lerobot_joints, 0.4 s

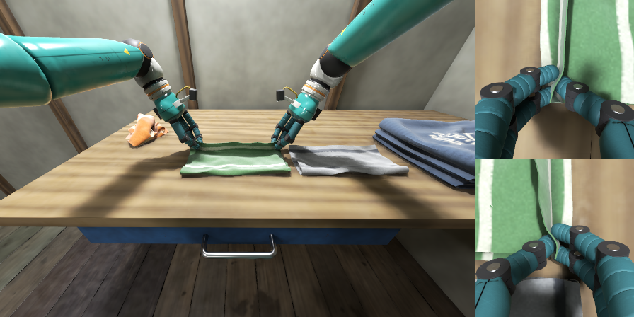R joints 99 24 -148 36 12 60 171, 616 -120 854, 0 44 -90, 100 0 0, 0, tips 0 -6 146, 12 5 148, -12 3 147. L joints 69 19 -17 36 -122 88 -168, 617 123 855, 0 -44 -90, -100 0 0, 0, tips 0 8 147, 12 -4 148, -12 -4 148. Torso joints 487. Base. Head 0 32. Camera 198 0 1065, 85 0 -53, 0 -100 0
{"right_j1.pos": 99.1, "right_j2.pos": 23.5, "right_j3.pos": -147.8, "right_j4.pos": 36.1, "right_j5.pos": 12.3, "right_j6.pos": 59.6, "right_j7.pos": 171.3, "right_grip.pos": 0, "right_thumb_x.pos": 0.0, "right_thumb_y.pos": -5.9, "right_thumb_z.pos": 146.2, "right_index_x.pos": 11.5, "right_index_y.pos": 4.8, "right_index_z.pos": 148.1, "right_middle_x.pos": -11.5, "right_middle_y.pos": 3.3, "right_middle_z.pos": 146.8, "left_j1.pos": 68.8, "left_j2.pos": 19.5, "left_j3.pos": -16.6, "left_j4.pos": 36.5, "left_j5.pos": -122.1, "left_j6.pos": 88.5, "left_j7.pos": -168.0, "left_grip.pos": 0, "left_thumb_x.pos": 0.0, "left_thumb_y.pos": 8.0, "left_thumb_z.pos": 146.8, "left_index_x.pos": 11.5, "left_index_y.pos": -4.3, "left_index_z.pos": 147.8, "left_middle_x.pos": -11.5, "left_middle_y.pos": -4.0, "left_middle_z.pos": 147.9, "t1.pos": 486.7, "forward.pos": 0.0, "left.pos": 0.0, "turn_left.pos": 0.0, "pan.pos": -0.1, "tilt.pos": 32.1}

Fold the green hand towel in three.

{"right_j1.pos": 96.5, "right_j2.pos": 21.9, "right_j3.pos": -147.7, "right_j4.pos": 29.2, "right_j5.pos": 12.1, "right_j6.pos": 63.4, "right_j7.pos": 172.1, "right_grip.pos": 3, "right_thumb_x.pos": 0.0, "right_thumb_y.pos": -10.9, "right_thumb_z.pos": 145.0, "right_index_x.pos": 11.5, "right_index_y.pos": 9.6, "right_index_z.pos": 146.1, "right_middle_x.pos": -11.5, "right_middle_y.pos": 10.0, "right_middle_z.pos": 146.5, "left_j1.pos": 72.8, "left_j2.pos": 18.4, "left_j3.pos": -16.7, "left_j4.pos": 27.9, "left_j5.pos": -121.8, "left_j6.pos": 86.6, "left_j7.pos": -171.5, "left_grip.pos": 2, "left_thumb_x.pos": 0.0, "left_thumb_y.pos": 10.6, "left_thumb_z.pos": 145.2, "left_index_x.pos": 11.5, "left_index_y.pos": -9.3, "left_index_z.pos": 146.1, "left_middle_x.pos": -11.5, "left_middle_y.pos": -9.5, "left_middle_z.pos": 146.2, "t1.pos": 486.7, "forward.pos": 0.1, "left.pos": -0.1, "turn_left.pos": 0.0, "pan.pos": -0.1, "tilt.pos": 32.0}
